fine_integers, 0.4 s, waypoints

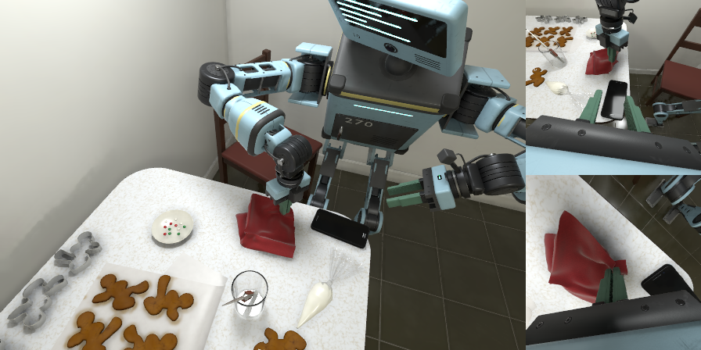R 494 -206 56, 0 0 -100, -77 63 0, 2. L 475 48 186, 4 -81 -59, -98 8 -17, 40. Camera 1030 -127 722, -68 -19 -70, -30 95 4
49374,-20625,5595,13455,-28345,14,194,47462,4803,18554,15441,-18233,9664,3989

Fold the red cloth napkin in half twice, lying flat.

50124,-21449,9482,10471,-29698,-11,292,47542,4809,18502,15440,-18337,9629,3989
